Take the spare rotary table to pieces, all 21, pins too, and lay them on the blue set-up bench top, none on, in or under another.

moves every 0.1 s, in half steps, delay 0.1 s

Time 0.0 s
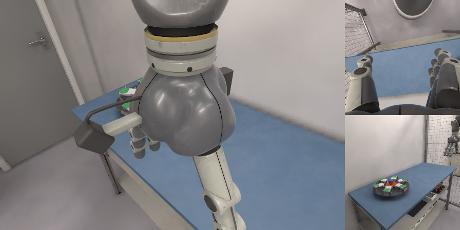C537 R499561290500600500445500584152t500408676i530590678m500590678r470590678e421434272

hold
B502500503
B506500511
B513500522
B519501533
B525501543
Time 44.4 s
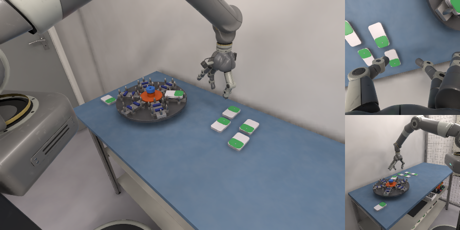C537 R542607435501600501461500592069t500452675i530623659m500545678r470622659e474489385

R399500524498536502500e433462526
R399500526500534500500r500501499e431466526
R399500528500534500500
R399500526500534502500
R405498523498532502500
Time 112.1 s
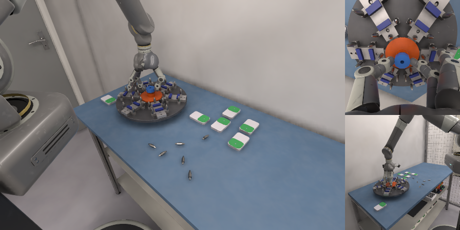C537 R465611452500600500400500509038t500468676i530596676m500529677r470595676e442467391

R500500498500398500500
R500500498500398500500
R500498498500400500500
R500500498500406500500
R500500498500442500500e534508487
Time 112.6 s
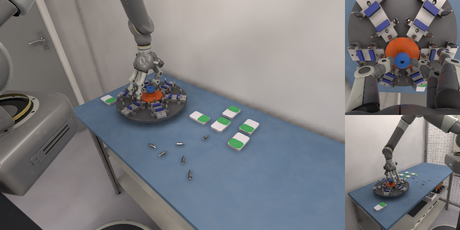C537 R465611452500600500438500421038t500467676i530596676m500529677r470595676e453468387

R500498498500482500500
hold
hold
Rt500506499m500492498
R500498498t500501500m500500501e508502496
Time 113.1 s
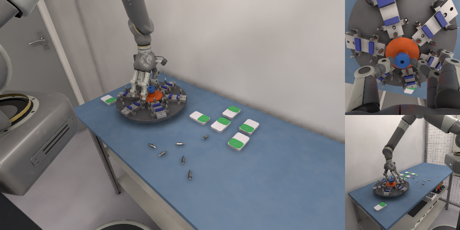C537 R465611452500600500453500412038t500467676i530596676m500529677r470595676e457469385

Rt500499500m500501500
R500498498500506502500t500498500m500503500
R500498500500536500500t500497499m500504499e498498502
R500500500500570500500t500496500i500508496m500505500r500509496
R498500502500588500500i500517490m500504500r500517491
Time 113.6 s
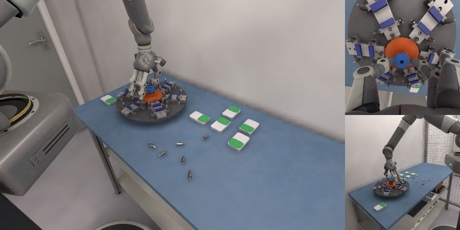C537 R465611452500600500436500423045t500464676i530596676m500533678r470595676e458469385

R498500502500598500500t500498500i500517490r500517490
R500498500500602500500i500516489m500502500r500516489
R500498500500604500500i500513490r500514490
R500500502500604500500i500510492r500511492
R500500502500604500500r500506495
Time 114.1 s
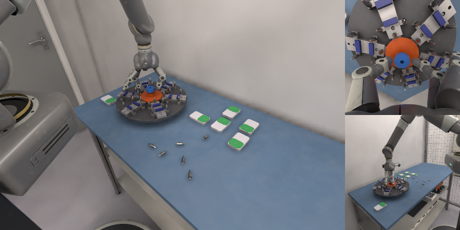C537 R465611452500600500401500510051t500461676i530620661m500536678r470621660e450467388

R500500500500604500500i500503497
R500500500500604500500r500502498e455500518
R500500500500602500500i500501499
R500500500500602500500
R502500498498604500500
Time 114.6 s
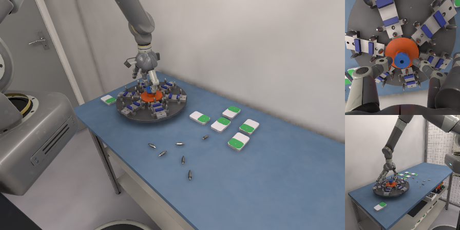C537 R465611452500600500457500590051t500461676i530624657m500536678r470622659e438467393

R502500500500604500500
R500500500500602500500
R500500500500602500500
R502500500500604500500
R502500500500604500500
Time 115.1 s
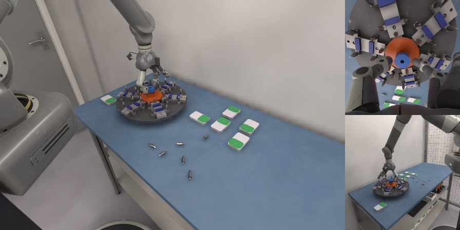C537 R465611452500600500564500577051t500461676i530625657m500536678r470623659e425470397

R500500498500602500500e449518516
R498500498500602500500
R498500498500604500500
R500500498500604500500
R502500500500604500500
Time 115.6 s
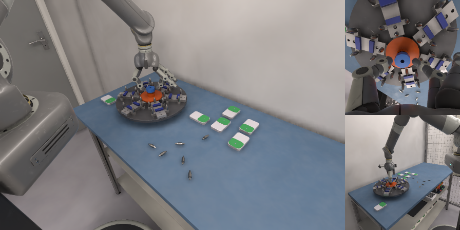C537 R465611452500600500600500496051t500461676i530625657m500536678r470623659e414474401

R500500500500602500500
R498500500500602498500
R498500498500604498500
R500502498500604500500
R500502500500602500500
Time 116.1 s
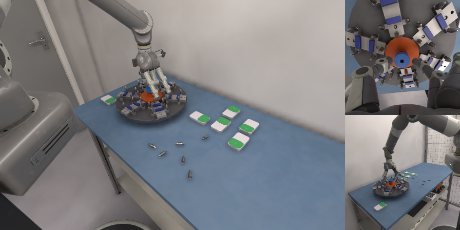C537 R465611452500600500548500412051t500461676i530625657m500536678r470623659e402482404

R500500500500602500500
R498500500500604500500
R498500500500604500500
R500500500500604500500e466548507
R500500500500578500500
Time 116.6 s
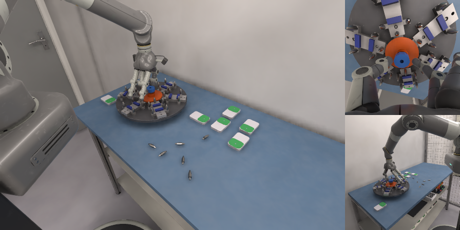C537 R465611452500600500450500413051t500461676i530625657m500536678r470623659e392493406

R500502500500534500500
hold
hold
hold
R500500500500500500500t500505500m500496500r500502498
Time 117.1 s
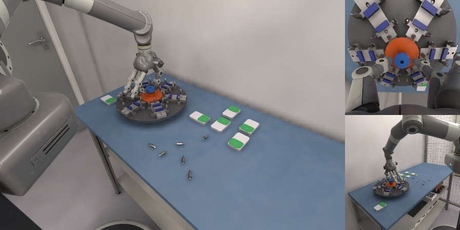C537 R465611452500600500430500429051t500461676i530625657m500536678r470623659e388498407

hold
R500502500t500505500m500496500
Rt500505500m500496500
Rt500505500m500496500
R500498500500498500500t500499500m500496500
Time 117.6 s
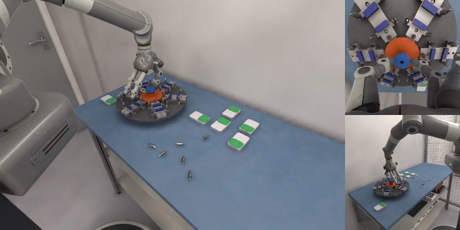C537 R465611452500600500430500429041t500467676i530625657m500531678r470622660e388498407

R500500498500488500500t500499500m500496501
R500500498500472500500m500496501
R500498500500440500500t500504499m500498499
R500500500500412500500t500509498i500495505m500492497r500499500
R502500500500400500500t500513496i500493506m500485494r500496504
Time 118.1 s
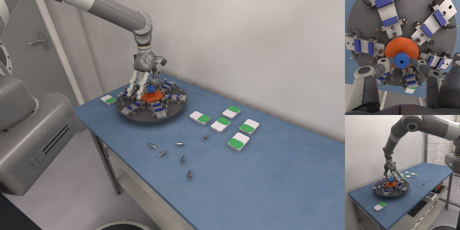C537 R465611452500600500459500409038t500466676i530625657m500528678r470622660e391494407

R502498500500398500500t500513497i500493506m500484495r500493506
R502498498500396500500t500513497i500490508m500483495r500493505
R500498498500396500500i500493505r500493505
R500498498500398500500r500493504e534470491
R500498500500398500500i500497502r500493504
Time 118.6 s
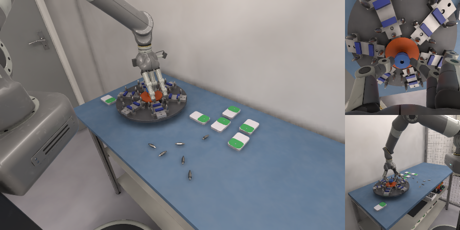C537 R465611452500600500555500417036t500468676i530609669m500527678r470611668e401483404

R500498500500398500500r500493504
R502498498500398500500r500492504
R502498500500398500500r500493504
R500498500500398500500r500494503
R500498500500398500500m500483494r500495502
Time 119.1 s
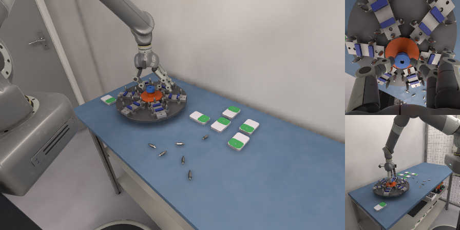C537 R465611452500600500600500502036t500469676i530606672m500528678r470600674e413475401

R500498500500398500500
R500498500500398500500
R500498500500398500500
R500498500500398500500
R500498500500398500500
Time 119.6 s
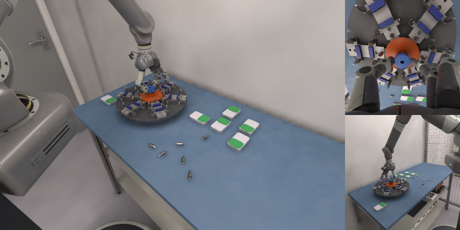C537 R465611452500600500542500591036t500469676i530606672m500528678r470595676e427469396

R500498500500398500500
R500498500500398500500e534494489
R500498500500398500500
R498498500500398500500
R498498498500398500500
